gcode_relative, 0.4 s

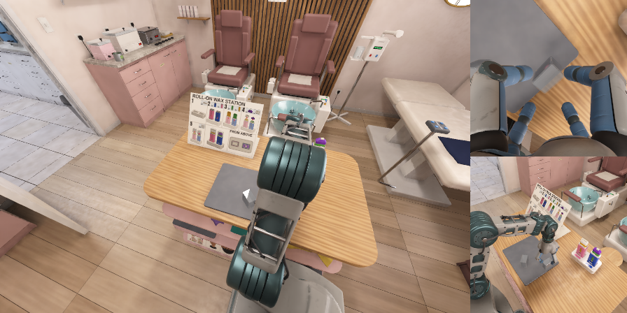R 479 135 976, 0 0 -100, -1 -100 0, 71, tips 0 -45 157, 45 0 158, 0 45 158, -45 0 157. Base. Camera 15 188 1566, 64 21 -74, 31 -95 0

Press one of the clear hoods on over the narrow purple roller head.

G91 G1 X-0.9 Y0.5 Z-5.9 A0.0 B0.0 C0.0 S71.1
